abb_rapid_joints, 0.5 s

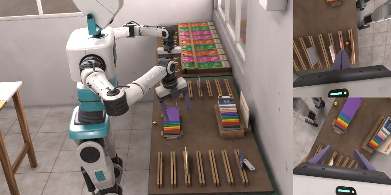R joints 88 72 -82 123 -90 83 -55, 414 -275 191, 18 14 -97, 94 27 22, 100. L joints 71 58 -69 109 82 -97 -47, 433 285 136, 0 0 -100, -100 10 0, 2. Torso joints 407. Base. Camera 263 -1727 1039, 1 89 -46, 100 -5 -7
T_ROB_R: MoveAbsJ [88.4,72.3,-81.9,123.3,-90.0,82.8,-55.2], vmax, fine, tool0;
T_ROB_R: g_MoveTo 100.1;
T_ROB_L: MoveAbsJ [70.8,58.4,-69.2,109.4,81.9,-97.1,-46.9], vmax, fine, tool0;
T_ROB_L: g_MoveTo 2.1;
Set_torso [406.8];
Set_base [0.0,0.0,0.0];

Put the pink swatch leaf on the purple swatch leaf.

T_ROB_R: MoveAbsJ [87.5,67.9,-81.0,129.1,-94.4,78.2,-50.0], vmax, fine, tool0;
T_ROB_L: MoveAbsJ [80.2,49.5,-71.2,99.1,93.9,-104.6,-36.5], vmax, fine, tool0;
T_ROB_L: g_MoveTo 0.1;
Set_torso [405.9];
